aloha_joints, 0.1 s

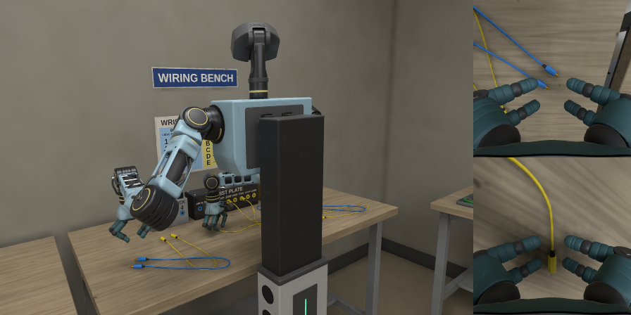R joints 31 8 -71 84 35 -91 -56, 343 15 2, -7 -4 -100, -52 85 0, 28, tips 19 -22 109, 19 23 109, -19 22 109, -19 -22 109. L joints -38 36 25 130 44 -102 -83, 245 392 103, -8 0 -100, 0 100 0, 34, tips 19 25 110, 19 -25 110, -19 -25 110, -19 25 109. Torso joints 859. Base. Camera -791 663 574, 81 -55 -19, -56 -83 -3
[-0.669, 0.632, 0.442, 2.270, 0.773, -1.782, -1.451, 0.31, 0.019, 0.025, 0.110, 0.019, -0.025, 0.110, -0.019, -0.025, 0.110, -0.019, 0.025, 0.109, 0.542, 0.143, -1.235, 1.463, 0.603, -1.594, -0.969, 0.25, 0.019, -0.022, 0.109, 0.019, 0.023, 0.109, -0.019, 0.022, 0.109, -0.019, -0.022, 0.109, 0.859, 0.000, 0.000, 0.000]

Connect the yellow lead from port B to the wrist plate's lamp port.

[-0.668, 0.632, 0.442, 2.270, 0.773, -1.782, -1.451, 0.31, 0.019, 0.025, 0.110, 0.019, -0.025, 0.110, -0.019, -0.025, 0.110, -0.019, 0.025, 0.110, 0.533, 0.135, -1.241, 1.426, 0.592, -1.565, -0.967, 0.17, 0.019, -0.017, 0.109, 0.019, 0.018, 0.109, -0.019, 0.017, 0.109, -0.019, -0.017, 0.109, 0.859, 0.000, 0.000, 0.000]
